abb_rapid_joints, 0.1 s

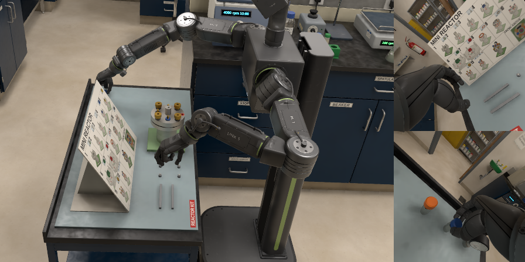R joints 87 35 -117 57 81 -31 36, 693 -289 62, 0 -1 -100, 100 1 0, 17, tips 13 24 104, 20 53 105, 4 54 105, -8 34 51, -18 33 46. L joints 124 101 -122 133 65 -65 37, 408 371 206, 0 0 -100, -100 0 0, 33, tips 12 -17 104, 20 -62 106, 5 -62 105, -8 -34 55, -18 -33 50. Torso joints 731. Base. Camera 452 1534 1146, -8 -82 -57, -100 4 8
T_ROB_R: MoveAbsJ [86.5,34.8,-117.3,57.2,80.9,-30.8,35.9], vmax, fine, tool0;
T_ROB_R: g_MoveTo 16.8;
T_ROB_R: Set_thumb [12.7,23.9,104.3];
T_ROB_R: Set_index [19.6,52.7,105.3];
T_ROB_R: Set_middle [4.4,53.8,104.8];
T_ROB_R: Set_ring [-8.1,33.9,51.3];
T_ROB_R: Set_little [-17.8,33.3,46.4];
T_ROB_L: MoveAbsJ [124.4,101.3,-122.2,132.5,65.2,-64.8,36.6], vmax, fine, tool0;
T_ROB_L: g_MoveTo 32.6;
T_ROB_L: Set_thumb [12.3,-16.7,104.2];
T_ROB_L: Set_index [20.2,-61.7,105.7];
T_ROB_L: Set_middle [4.9,-62.0,105.4];
T_ROB_L: Set_ring [-8.5,-33.6,55.3];
T_ROB_L: Set_little [-18.1,-32.6,49.8];
Set_torso [730.6];
Set_base [0.0,0.0,0.0];

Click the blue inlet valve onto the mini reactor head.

T_ROB_R: g_MoveTo 2.1;
T_ROB_R: Set_thumb [14.6,41.2,98.8];
T_ROB_R: Set_index [18.1,43.0,102.2];
T_ROB_R: Set_middle [4.3,45.4,101.2];
T_ROB_R: Set_ring [-8.2,34.0,51.0];
T_ROB_R: Set_little [-17.6,33.2,45.0];
T_ROB_L: g_MoveTo 32.3;
T_ROB_L: Set_thumb [12.4,-16.3,104.2];
T_ROB_L: Set_index [20.1,-61.8,105.7];
T_ROB_L: Set_middle [4.9,-62.1,105.3];
T_ROB_L: Set_little [-18.0,-32.5,49.8];
Set_base [-0.2,0.0,0.0];
